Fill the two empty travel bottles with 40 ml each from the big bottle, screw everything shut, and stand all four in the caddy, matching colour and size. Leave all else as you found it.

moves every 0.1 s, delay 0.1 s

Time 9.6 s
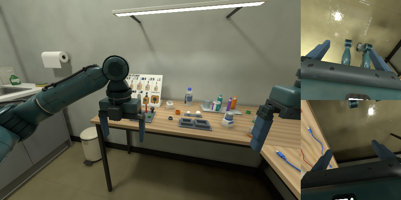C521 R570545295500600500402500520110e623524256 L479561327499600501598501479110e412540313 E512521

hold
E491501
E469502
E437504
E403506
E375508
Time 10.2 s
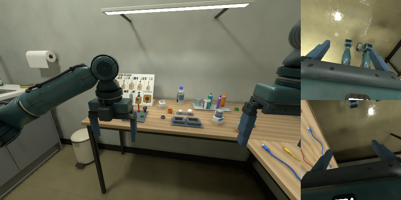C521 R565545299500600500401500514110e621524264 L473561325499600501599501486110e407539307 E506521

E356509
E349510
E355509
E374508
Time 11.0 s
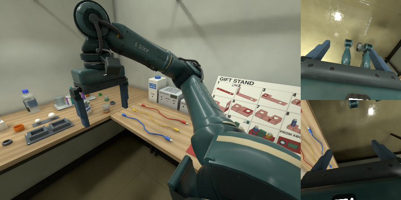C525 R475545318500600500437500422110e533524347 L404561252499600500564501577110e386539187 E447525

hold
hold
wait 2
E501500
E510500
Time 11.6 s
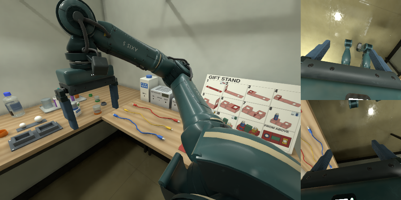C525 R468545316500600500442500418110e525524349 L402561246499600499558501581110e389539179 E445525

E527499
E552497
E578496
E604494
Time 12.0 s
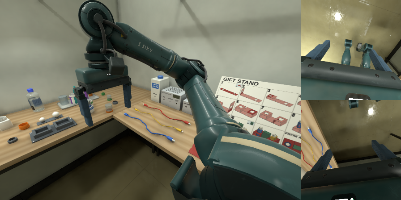C525 R476545319500600500435500424110e536524347 L405561254499600500565501576110e385539189 E452525

E628493
E648492
E664492
E675491
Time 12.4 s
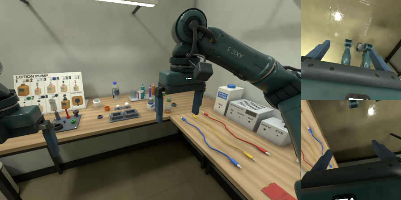C524 R517546323500600500407500464110e583525319 L423562300499600500593501536110e375540252 E483523

E681491
E682491
E678491
E669491
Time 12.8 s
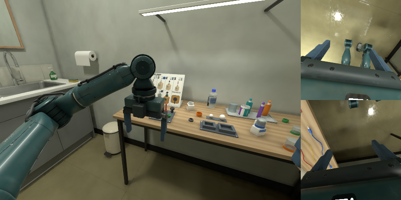C521 R578547283500600500407500537110e624526235 L495563330499600501593501463110e427541328 E527521

E655492
E637493
E616494
E590495
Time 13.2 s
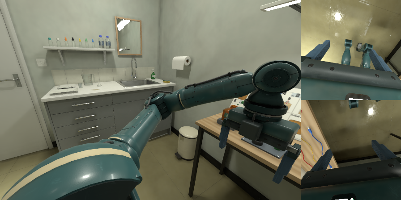C519 R596551216500600500452500588110e601531151 L562567306500600501548501412110e508546347 E564519

E563496
hold
hold
hold
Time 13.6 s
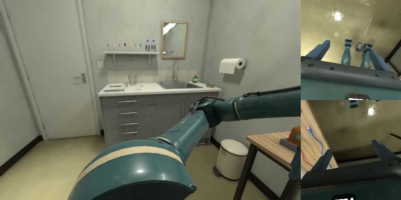C519 R589547187500600500481500598110e574526123 L584563284501600501518501402110e546541340 E579518

hold
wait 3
E498500
E488500
E470500
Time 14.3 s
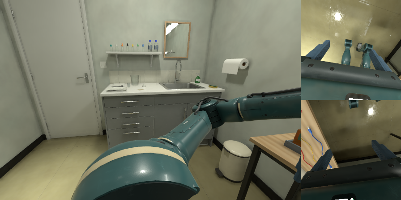C519 R589547186500600500483500598110e572526122 L585563282501600501517501401110e548541339 E580518

E447499
E422499
E398498
E376498
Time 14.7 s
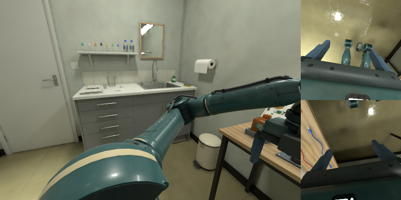C518 R593549202500600500467500594110e587528137 L574565297500600501533501406110e527543346 E567518

E357497
E341497
E328497
E319497
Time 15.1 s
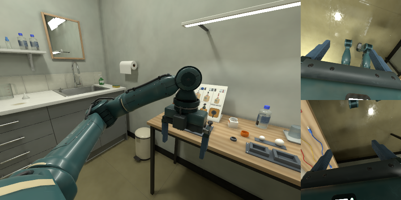C517 R590550258500600500421500561110e621529200 L522566326500600501579501439110e456544343 E532517

E314497
E312496
E314496
E321496
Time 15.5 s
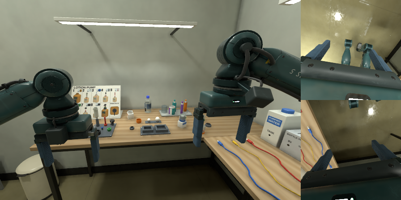C516 R546546314500600500401500488110e609526294 L450562316499600501599501511110e391541281 E487516

E331497
E345497
E362498
E382498
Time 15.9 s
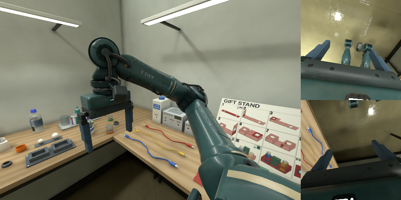C515 R476549321500600500434500425110e536528348 L403565258499600500566501575110e382543193 E446515

E404498
E428499
E454499
hold
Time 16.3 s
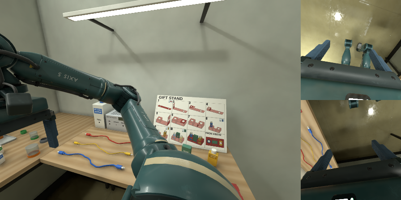C515 R436546297500600500474500403110e478525348 L398562209499600499527501596110e408540141 E423515

hold
hold
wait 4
B500500502
B500502508
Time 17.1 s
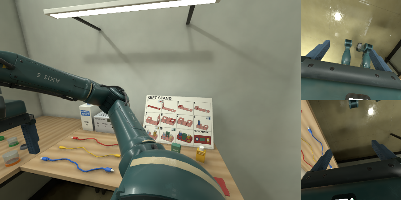C515 R429548295500600500482500402110e467527349 L398564204499600499519501598110e414542138 E420515

B500503516
B500505524
B500506532
B500508540
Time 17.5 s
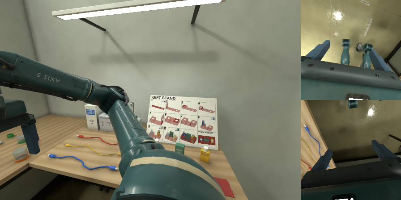C515 R428548294500600500483500402110e465527349 L399564203499600499518501598110e415542137 E420515

B499509547
B499511553
B499512560
B500513566
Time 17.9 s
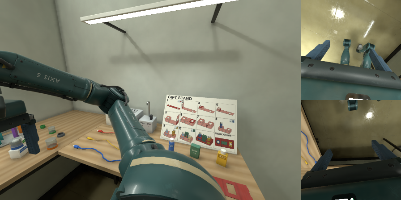C515 R430547293500600500483500401110e467526348 L401563201499600499517501599110e418542135 E420515

B499514571
B499515575
B499515579
B499516582
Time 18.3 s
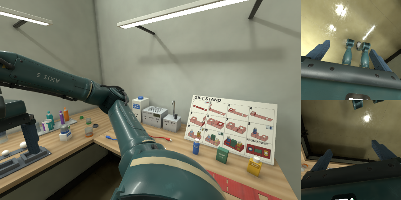C515 R427554293500600500485500401110e463533348 L400570201499600499516501599110e417549135 E420515

B499517584
B499517585
B498517586
B498517587
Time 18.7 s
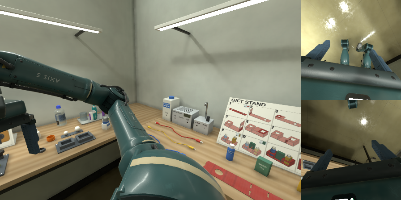C516 R427547290500600500484500401110e463526345 L398563198499600499517501599110e415542132 E420515

B498517586
B499516584
B499516581
B499515578
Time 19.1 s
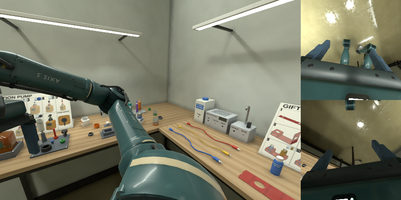C515 R426546290500600500484500401110e462525345 L398562198499600499516501599110e415541132 E420515

B499514574
B499513570
B499513564
B500512559
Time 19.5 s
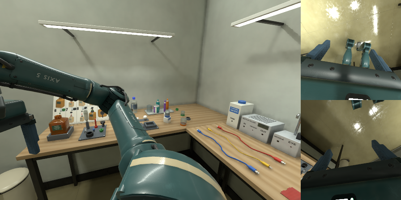C515 R428548293500600500484500401110e464528348 L400564201499600499516501599110e417543135 E420515

B500511552
B500509545
B499507538
B500506531
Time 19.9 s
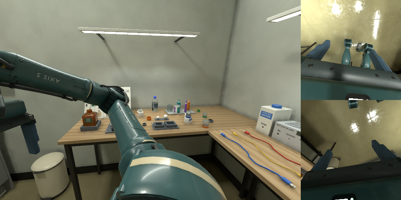C515 R430548293500600500484500401110e466527348 L401564201499600499517501599110e418543135 E420515

B500504523
B500503514
B500501506
hold
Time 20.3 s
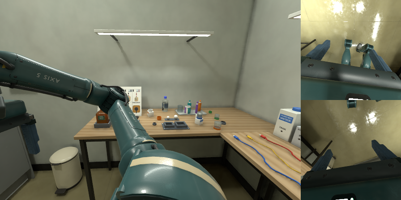C514 R430545290500600500483500402110e467524345 L400561199499600499518501598110e417539133 E420515

hold
hold
hold
E501500
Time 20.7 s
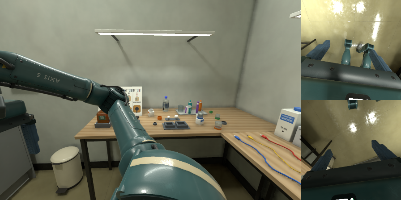C514 R430545291500600500482500402110e467524345 L400561199499600499518501598110e416539133 E420515

E508500
E524500
E546500
E571500
E595500
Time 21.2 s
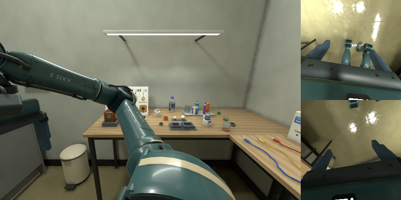C515 R434548300500600500476500403110e475527351 L399564210499600499524501597110e411542143 E424515

E617500
E637500
E654500
E668500
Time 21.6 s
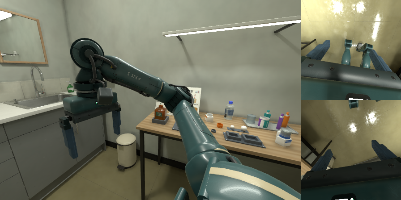C515 R468547318500600500441500419110e525526350 L401563249499600500560501580110e386542182 E450515

E679500
E686500
E688500
E687500
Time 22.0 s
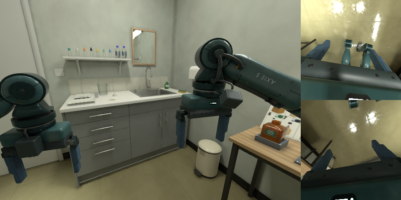C515 R533549317500600500402500479110e598528304 L437565310499600500598501521110e382544270 E492515

E681500
E672500
E660500
E644500
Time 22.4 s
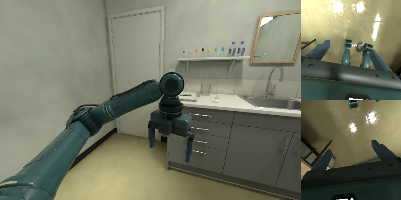C515 R589548264500600500416500554110e625527209 L516564327499600501584501446110e448543337 E537515

E625500
E603500
E579500
E553500
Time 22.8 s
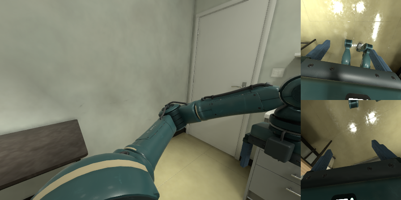C515 R595545203500600500461500592110e593524137 L570561296500600501538501408110e521540343 E569515

hold
hold
hold
hold
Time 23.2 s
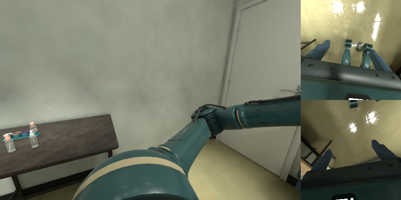C515 R586549183500600500483500599110e569528120 L583565280501600501516501401110e545543337 E580515

hold
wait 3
B500502504
B500504510
B501506517
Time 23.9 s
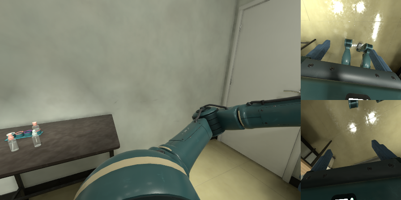C516 R586550189500600500484500599110e569529125 L584566285501600501516501401110e547544342 E580515

B501509523
B501511529
B501513535
B501515541
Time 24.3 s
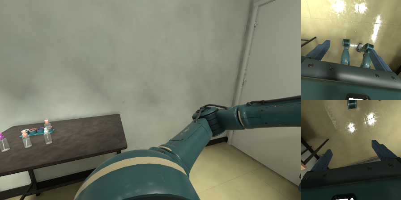C515 R592547186500600500482500598110e574526120 L588563282501600501517501401110e551541337 E580515

B501518546
B502520552
B502522557
B502523561
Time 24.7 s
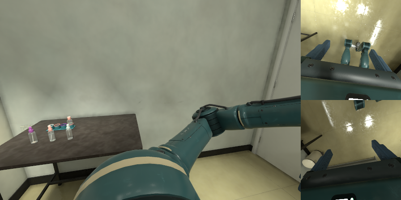C515 R590548190500600500481500598110e572527123 L585564286501600501518501402110e549543340 E580515

B501525565
B501527570
B501528574
B501529577
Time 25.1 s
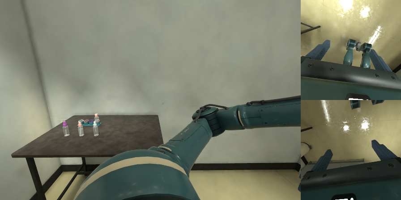C515 R588547189500600500481500598110e571526122 L583563285501600501519501402110e548542338 E580515

B501531580
B501532582
B502532585
B502533586
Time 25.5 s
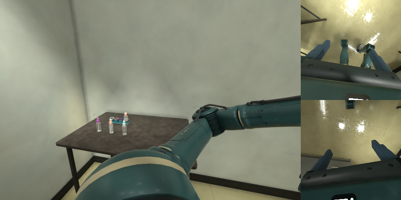C515 R589550192500600500480500598110e572529124 L583566288501600501519501402110e548544340 E580515

B501533588
B501534589
B501534589
B501534589
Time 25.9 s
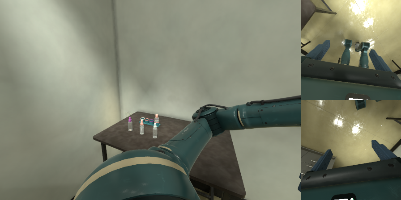C515 R589549192500600500480500598110e572528124 L583565289501600501520501402110e547543341 E580515

B501534588
B501533587
B501533586
B501532584
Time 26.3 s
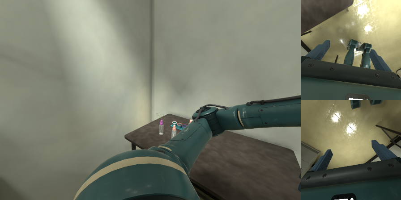C515 R589545189499600500480500598110e571525121 L583561286501600501519501402110e548540338 E580515

B502531582
B502530579
B501529576
B501528573
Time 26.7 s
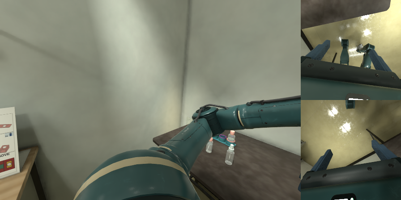C516 R589550189499600500481500598110e571529121 L584566285501600501518501402110e548544338 E580515

B501526569
B502524564
B502523560
B501521555
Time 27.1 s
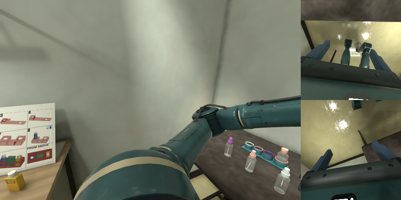C515 R589548190500600500482500598110e572527123 L585564286501600501518501402110e549542340 E580515

B501519550
B501517544
B501515539
B501513533
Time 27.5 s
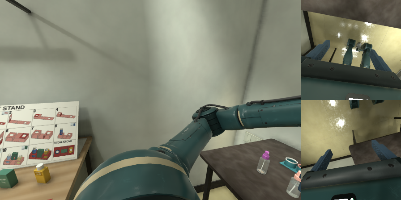C515 R590545192500600500481500598110e573525126 L585562288501600501519501402110e548540343 E580515

B501510527
B501508521
B501505515
B501503509
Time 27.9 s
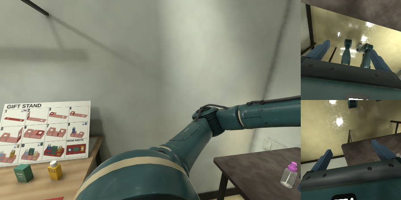C515 R589551186500600500482500598110e572530122 L585567282501600501517501402110e548545338 E580515

hold
hold
hold
hold
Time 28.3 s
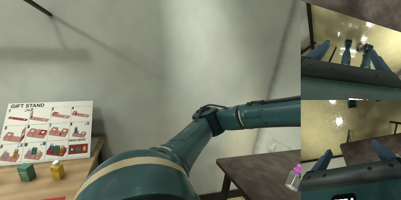C515 R588546186500600500483500598110e572525122 L584562282501600501517501401110e547541339 E580515

hold
E488505
E462514
E427527
E394538
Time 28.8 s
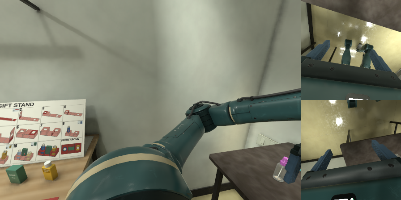C516 R590550189500600500478500598110e577529125 L583566285501600501521501402110e543545340 E575517

E370547
E361551
E366549
E387541
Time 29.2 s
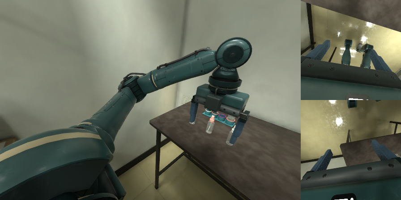C526 R597544237500600500436500577110e614523173 L545560318500600501564501423110e485539349 E545528

E419529
hold
hold
hold
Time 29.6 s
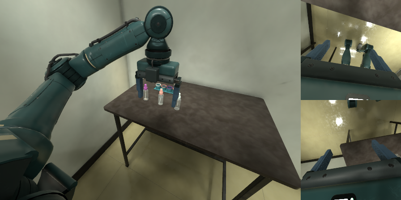C534 R586540275500600500411500545110e627519223 L507556330499600501589501454110e439535334 E526535

hold
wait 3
E493507
E472530
E444561
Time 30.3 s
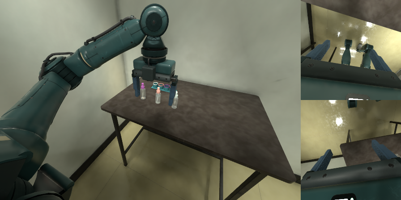C535 R585540277500600500410500543110e627519226 L504556330499600501590501456110e436535332 E525535

E419588
E412595
E427579
E455549
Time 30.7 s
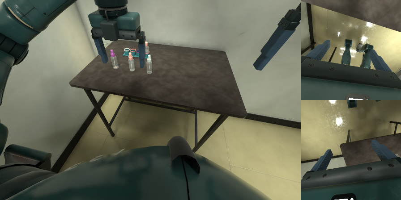C549 R569534299500600500402500522110e622513259 L479550332499600501597501478110e412528319 E509552

hold
hold
hold
hold
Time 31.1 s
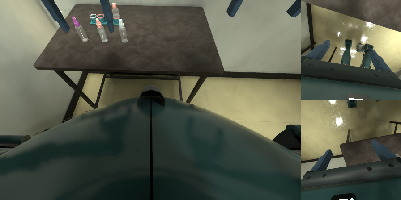C561 R557532314500600500400500503110e616511285 L462548331499600501600501496110e398526305 E500562

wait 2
B500499499
B499498495
B498495489
B497491482
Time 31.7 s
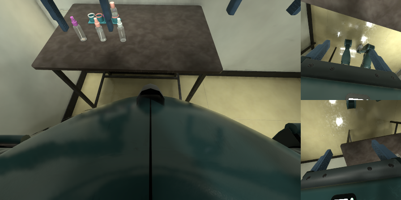C562 R558529314500600500400500501110e618509287 L463546328499600501600501498110e400524302 E500562

B496488475
B495485468
B494482462
B492479456
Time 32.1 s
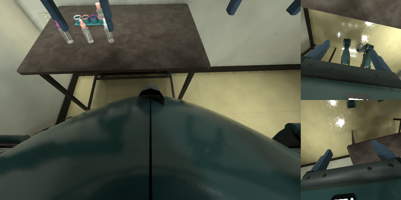C562 R556531312500600500400500502110e613510285 L460547327499600501600501497110e396525300 E500562

B491477450
B490474444
B490472439
B488470435
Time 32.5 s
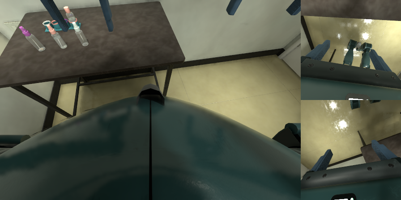C561 R557530311500600500400500504110e613509285 L462546328499600501600501496110e396525301 E500562

B487468430
B486466426
B486464423
B486463420
